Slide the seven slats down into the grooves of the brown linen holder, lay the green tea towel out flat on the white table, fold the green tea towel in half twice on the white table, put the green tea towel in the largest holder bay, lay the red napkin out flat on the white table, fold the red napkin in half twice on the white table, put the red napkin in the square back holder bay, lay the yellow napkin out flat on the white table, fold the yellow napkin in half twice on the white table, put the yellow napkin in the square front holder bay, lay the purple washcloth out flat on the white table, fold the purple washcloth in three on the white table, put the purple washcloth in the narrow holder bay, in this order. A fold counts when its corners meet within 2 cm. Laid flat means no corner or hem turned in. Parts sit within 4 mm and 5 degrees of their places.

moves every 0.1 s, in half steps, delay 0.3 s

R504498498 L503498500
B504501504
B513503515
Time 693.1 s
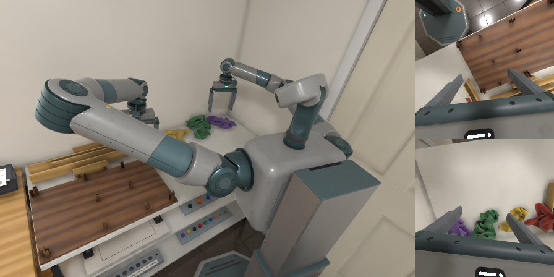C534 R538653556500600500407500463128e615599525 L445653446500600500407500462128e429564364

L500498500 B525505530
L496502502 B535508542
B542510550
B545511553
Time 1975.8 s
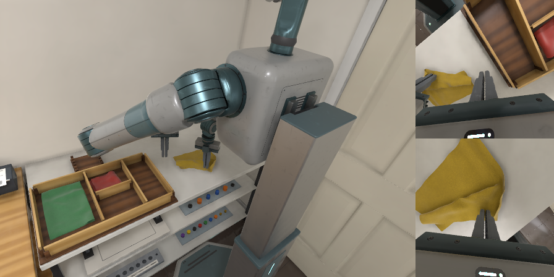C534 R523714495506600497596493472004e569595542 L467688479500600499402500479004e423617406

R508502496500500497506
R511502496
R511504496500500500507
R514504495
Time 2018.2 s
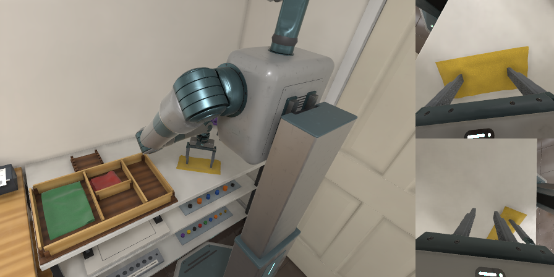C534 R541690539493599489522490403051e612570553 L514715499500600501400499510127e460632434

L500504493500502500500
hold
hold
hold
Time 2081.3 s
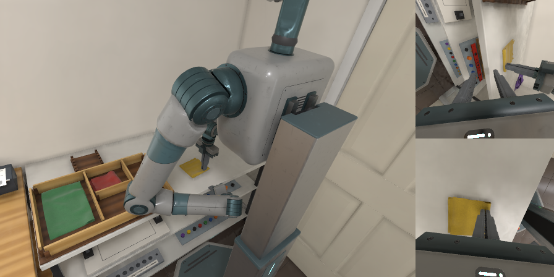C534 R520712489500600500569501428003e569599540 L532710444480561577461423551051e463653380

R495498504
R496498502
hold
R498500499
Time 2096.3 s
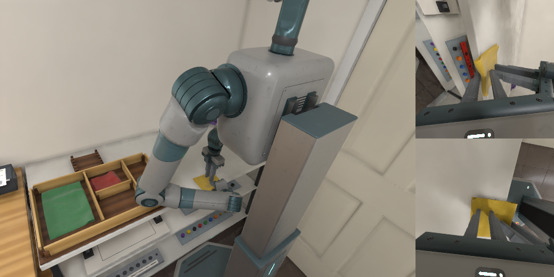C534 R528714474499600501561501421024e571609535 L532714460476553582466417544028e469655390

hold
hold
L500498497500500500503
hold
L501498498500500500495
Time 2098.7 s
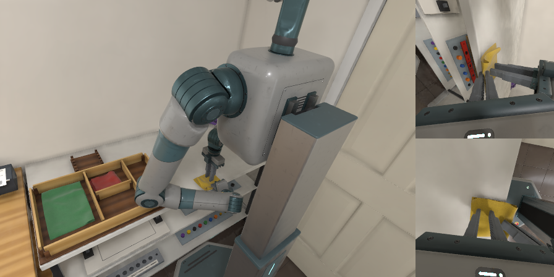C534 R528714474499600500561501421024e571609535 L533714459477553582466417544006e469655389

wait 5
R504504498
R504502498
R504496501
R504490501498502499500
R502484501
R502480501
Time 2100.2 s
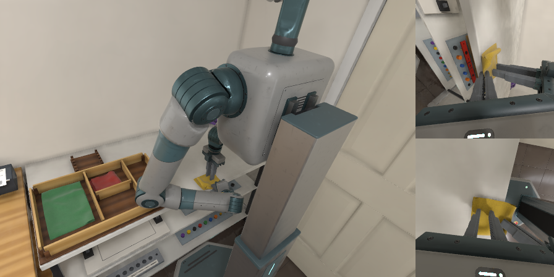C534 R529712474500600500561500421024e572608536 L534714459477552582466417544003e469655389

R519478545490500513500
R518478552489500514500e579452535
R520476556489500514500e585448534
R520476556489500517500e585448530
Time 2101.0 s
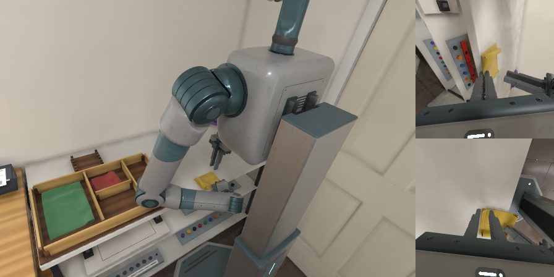C534 R533705488488599490560500420024e591597546 L534714459477552582466417544003e469655389

R528480549484500521500e602458502 L496480499489500492500
R532482547483500522506e609466493 L496476499489500492500
R535482547482500527500e610470488 L496472502489500492500
R537482544482500527503e598468487 L496470502487500490500e476490515
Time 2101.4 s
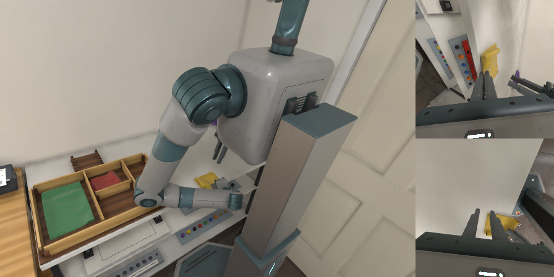C534 R537701497478596483560499420029e606589549 L534712459478556580464420547003e468655389

R534482541482500527500e577466488 L496472502487500490500e478490516
R529480537485502523500e557466491 L494470505489498492500e479486514
R523486533487502520500e542476492 L494472505489498492500
R516488525491502516500e534488491 L494472505490500493500
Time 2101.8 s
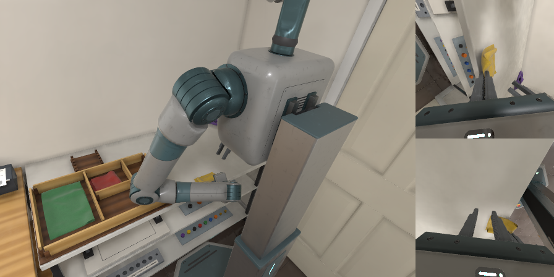C534 R543699505465589472561499421038e624583547 L533708460482563575460425553003e464653390

R509492514 L495476504492500494500
R504494505496500505505 L496482502494500495500
L498488499
hold
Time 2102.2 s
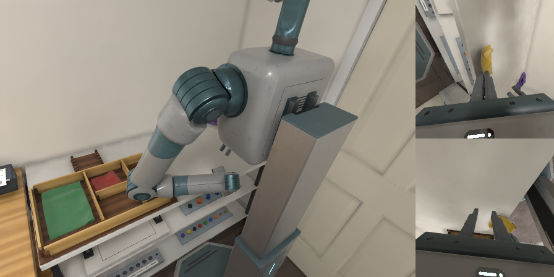C534 R546697510456583466560500420038e633578546 L532704461484568571456431557003e461651392

R501498496500500500497
hold
hold
hold
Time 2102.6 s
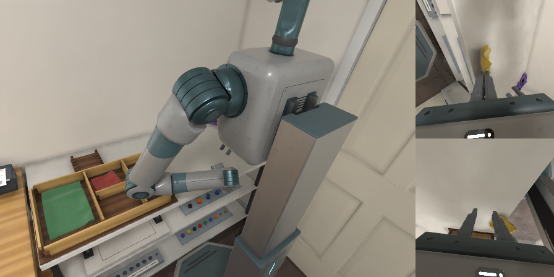C534 R547696511454582465560499420043e635578545 L532702461486571569455433559003e459650393

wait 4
R498498496 L498500496
R496498495
hold
hold
hold
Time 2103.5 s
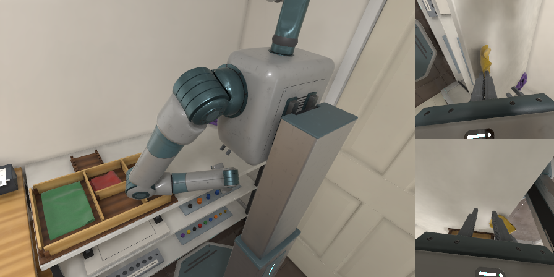C534 R547696511454582465560499420040e635578545 L532702461486571569455433559003e459650393

L497494500498500496500
L496490502496500495500
L491482508490500493500
L487476510487500490500
L485470513484500488500
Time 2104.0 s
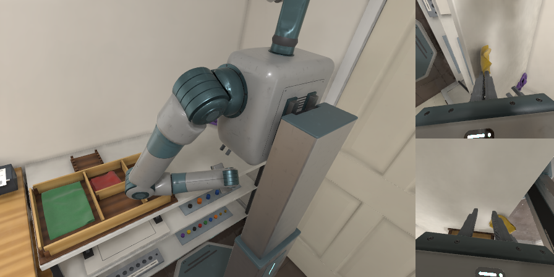C534 R547696511454582465560499420040e634579545 L532702461486571569454434559003e459650393

L485466513484500488500
L486466515483500487500e467472530
L483464515483500487500
R500498497 L478462516483498487500
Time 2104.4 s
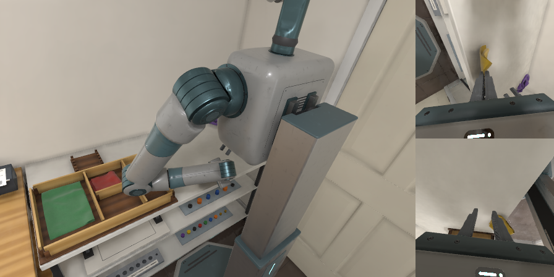C534 R547696511454582465560499420040e634579545 L530698463490576564451440563003e455648395

L473460515483496487500
L466458515483494487500
L460454512482492484500
L457454513482490484500
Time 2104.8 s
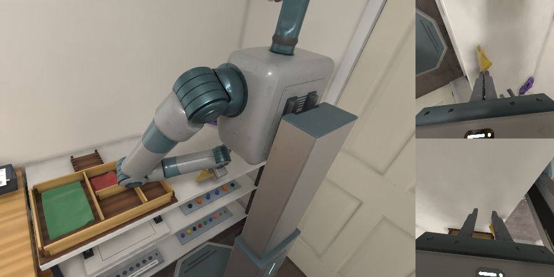C534 R547696511454582465560499420040e634578545 L527692466496583556446451569003e450644400

L457452513482490484500
L454454510483490487500
L450456507484488488500
L439462501487484487500e448460493
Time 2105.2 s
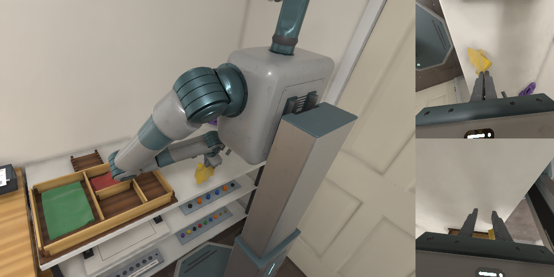C534 R547696511454582465560499420040e634578545 L521685468501588547440463571003e443638402

L429468494488482489500
L420472489493480490500
L415476486493478492500
L411478485493476492500
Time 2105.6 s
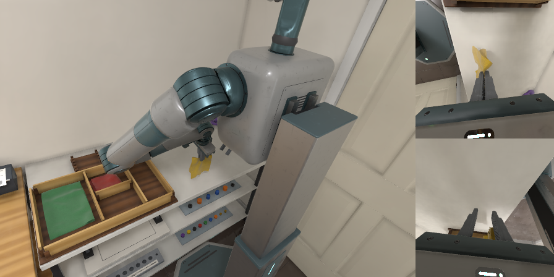C534 R547696511454582465560499420040e634578545 L513678470505592539432475569003e436632403

L410478486495476494500
L410478486495476494500
L409478484495476494500
L412480480495476494500
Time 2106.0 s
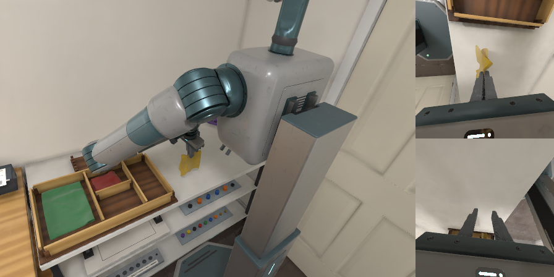C534 R547696511454582465560499420040e634578545 L499674468506593535423482561003e426626396

L413482476495476494500
L413488469496474495500
L415492460498470496500
L417496454498468496500e470458417
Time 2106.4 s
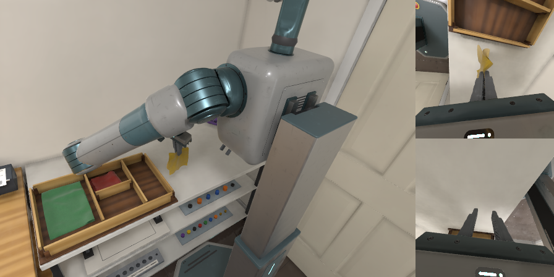C534 R547696511454582465560499420040e634578545 L485671466505594533415486552003e419619386

L419496451500468497500
L419496451500470497500
L419498451500470497500
L419498451500468497500
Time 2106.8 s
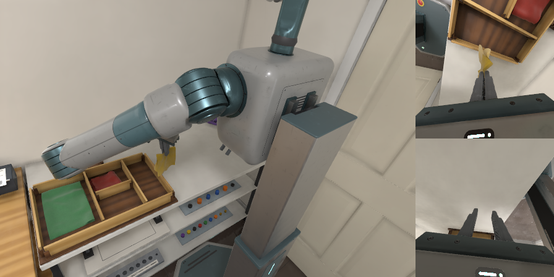C534 R547696511454582465560499420040e634578545 L469669460503595532407491536003e413613373

L419498451500468497500
L419496451500468497500
L420498449500470497500
L424498447500470497500
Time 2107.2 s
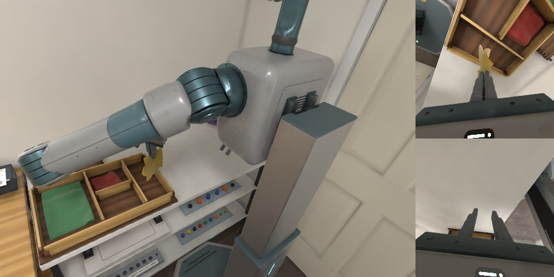C534 R547696511454582465560499420040e634578545 L456669452499595532402493518003e410605359

L431500445498470499500
L438500443500470500500
L445500440500472500500
L451500440500472500500
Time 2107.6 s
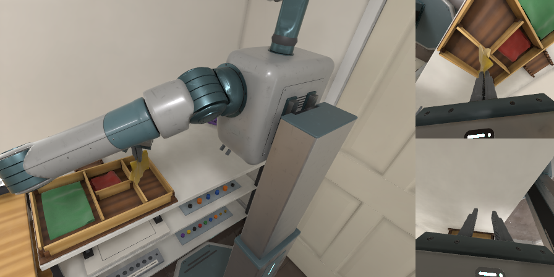C534 R547696511454582465560499420040e634578545 L442669444495595531400495500003e409597346

L451500440500472500500
L452500441500472500500
L452500441500472500500
L451498440500474500500
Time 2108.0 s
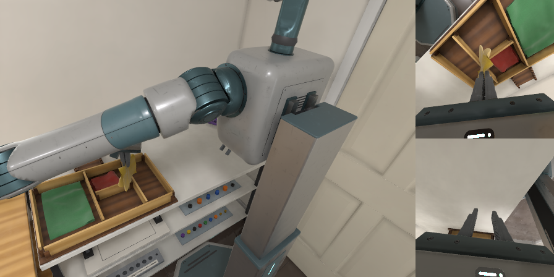C534 R547696511454582465560499420040e634578545 L433669435491595530401495486003e410589335

L451498440500474500500
L451498440499474502500
L452500441499474502500
L460500444499476502500
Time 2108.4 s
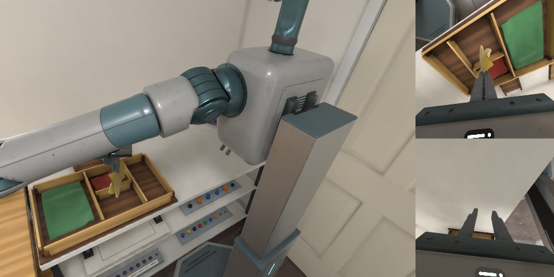C534 R547696511454582465560499420040e634578545 L424669424486595528405495468003e411581327

L464500448499480502500
L474500452499484502500
L477500457499486502500
L480500460499488502500
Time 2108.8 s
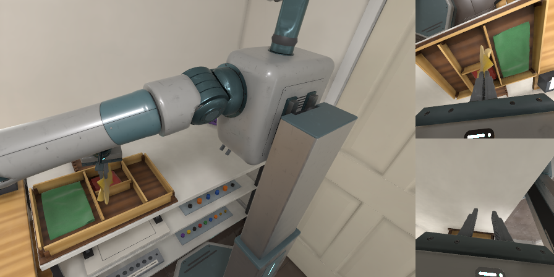C534 R547696511454582465560499420040e634578545 L416669414481595525411495454003e412572320

L484500462499490502500
L482498461499490502500
L484498462499490502500
L484498462499490502500
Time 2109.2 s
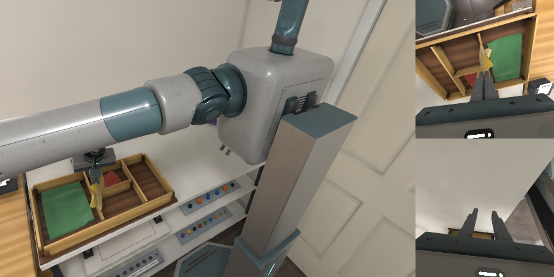C534 R547696511454582465560499420040e634578545 L411670407479595522416494447003e413567317

L484500465499492502500
L487498470499494502500
L491498478499496502500
hold
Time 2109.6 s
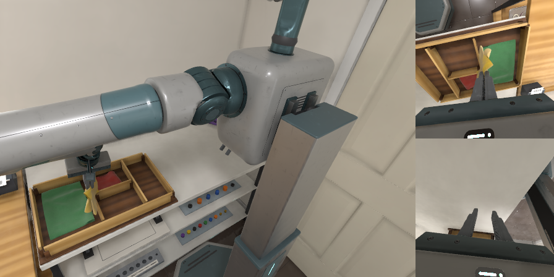C534 R547696511454582465560499420040e634578545 L408670401477595520419493442003e414561314

hold
hold
L501498498
hold
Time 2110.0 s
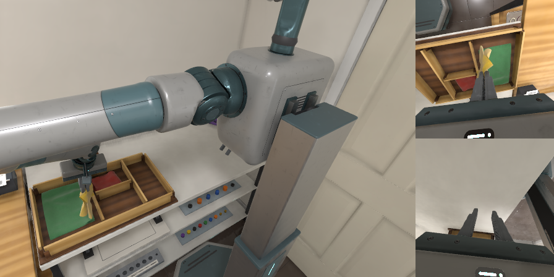C534 R547696511454582465560499420040e634578545 L406670397475595519421492440003e415558313

L503498500
hold
hold
hold
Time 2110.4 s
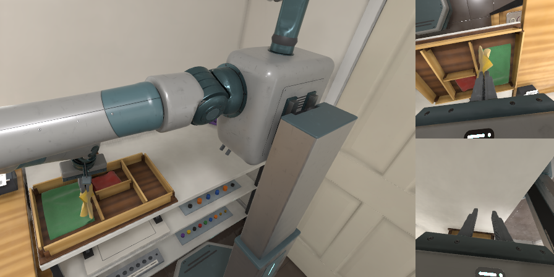C534 R547696511454582465560499420040e634578545 L406670397475595519421492440003e415558313

hold
hold
hold
hold
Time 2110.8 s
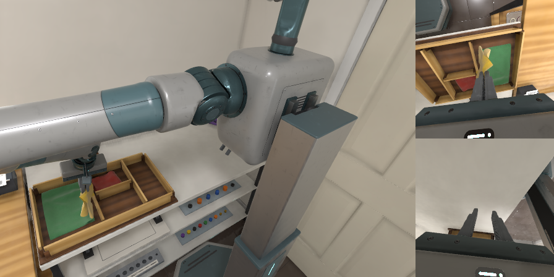C534 R547696511454582465560499420040e634578545 L406670397475595519421492440003e415559313

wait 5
L500498497
L496500495500498503500
L490504490499498504500
L485506486496500505500
L483510487495500506500
L484514488495500506500
L489520492495500506500
